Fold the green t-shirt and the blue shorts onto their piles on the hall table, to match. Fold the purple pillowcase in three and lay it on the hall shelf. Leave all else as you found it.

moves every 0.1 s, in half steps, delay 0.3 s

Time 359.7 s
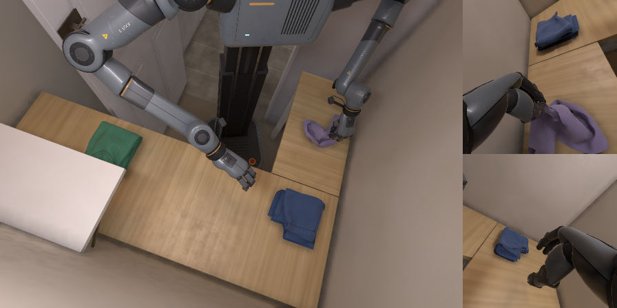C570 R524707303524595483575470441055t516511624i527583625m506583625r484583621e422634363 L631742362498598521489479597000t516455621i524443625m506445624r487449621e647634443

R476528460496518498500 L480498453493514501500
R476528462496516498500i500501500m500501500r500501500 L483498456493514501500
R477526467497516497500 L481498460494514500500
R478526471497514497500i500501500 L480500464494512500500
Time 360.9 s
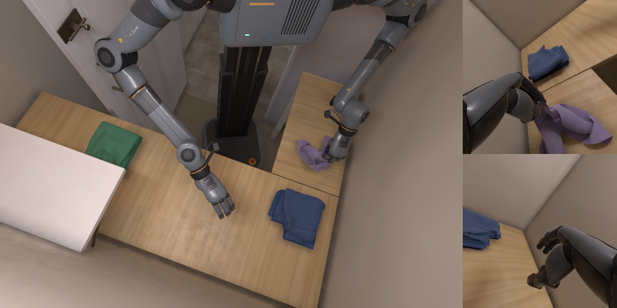C570 R509718283523593470552463423059t516509624i527585625m506584625r484585621e430653377 L618737337502599510516490598000t516455621i524443625m506445624r487449621e652641426

hold
hold
hold
hold
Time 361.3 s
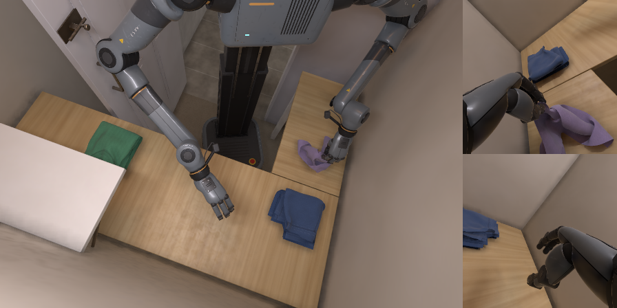C570 R509718282522593469551462423059t516509624i527585625m506584625r484585621e431654378 L618737336502599510516490598000t516455621i524443625m506445624r487449621e652642425

hold
Re505506509
Re512516519
Re516522526
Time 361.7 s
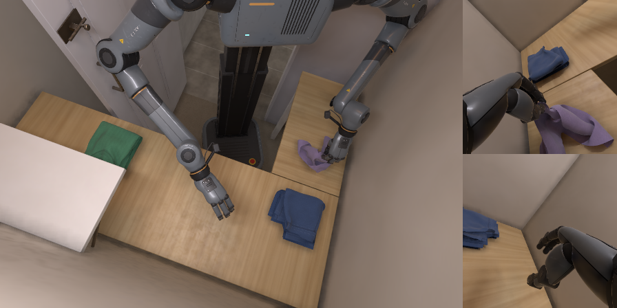C570 R509718282522593469551462423059t516509624i527585625m506584625r484585621e431654378 L618737336502599510516490598000t516455621i524443625m506445624r487449621e652642425

Re519522526
Re522522526
Re523524528
Re527526529
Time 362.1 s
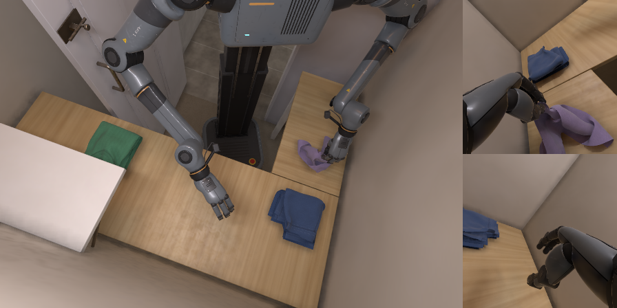C570 R509718282522593469551462423059t516509624i527585625m506584625r484585621e434658382 L618737336502599510516490598000t516455621i524443625m506445624r487449621e652641425

Re532526531
R500508500500500500500e536528529
Re540528531
Re547530533
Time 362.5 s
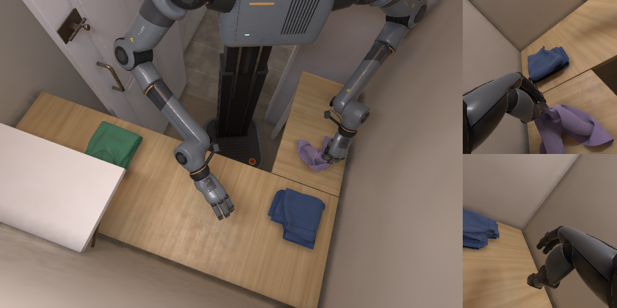C570 R509718282522593469551462423059t516509624i527585625m506584625r484585621e438662387 L618737336502599510516490598000t516455621i524443625m506445624r487449621e652642425

Re556530533
Re566530532
Re559522524
hold
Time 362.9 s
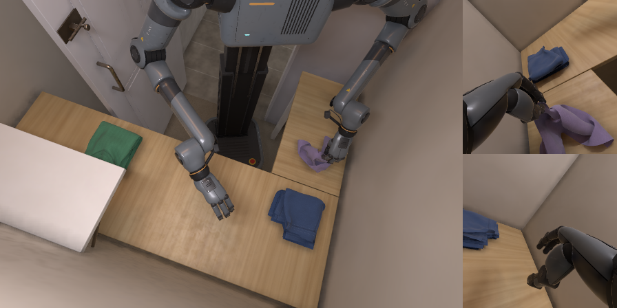C570 R509718282522592469551462423059t516509624i527585625m506584625r484585621e447668393 L618737336502599510516490598000t516455621i524443625m506445624r487449621e652642425

hold
hold
hold
hold
